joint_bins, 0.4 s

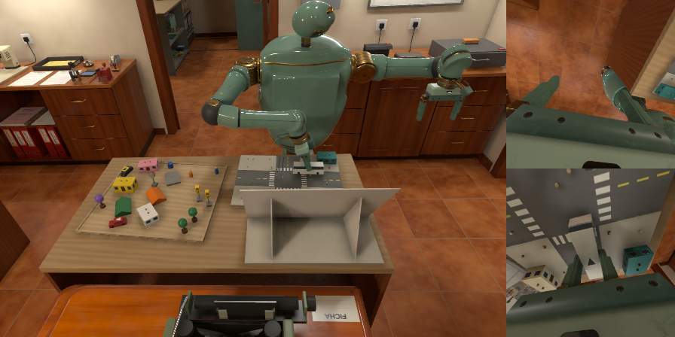R joints 91 26 -96 117 -124 79 -17, 388 -2 69, 2 31 -95, -100 6 0, 31. L joints -9 87 42 117 160 -149 89, 340 458 243, 0 0 -100, 0 -100 0, 110. Torso joints 309. Base. Camera 1376 -169 812, -79 -4 -61, -2 100 -4

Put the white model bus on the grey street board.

128 128 128 128 128 128 128 49 128 128 128 128 128 128 128 255 128 128 128 128
